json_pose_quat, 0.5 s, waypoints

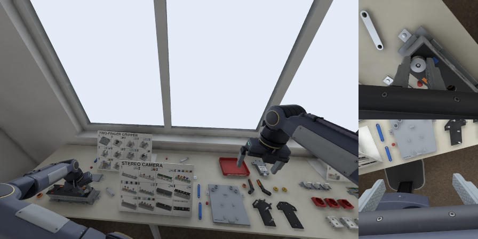R 400 -196 429, 0 0 -100, 0 -100 0, 110. L 277 640 89, 0 0 -100, -75 66 0, 24. Base. Camera 58 23 830, 81 20 -55, 24 -97 0
{"right": {"position": [0.400, -0.196, 0.429], "rotation": [0.001, 1.000, 0.000, -0.001], "gripper": 0.110}, "left": {"position": [0.277, 0.640, 0.089], "rotation": [0.001, 0.410, -0.912, -0.001], "gripper": 0.024}, "base": [0.000, 0.000, 0.000]}

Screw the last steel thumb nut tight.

{"right": {"position": [0.399, -0.197, 0.429]}, "left": {"position": [0.278, 0.640, 0.088], "rotation": [0.001, 0.404, -0.915, -0.001], "gripper": 0.036}}
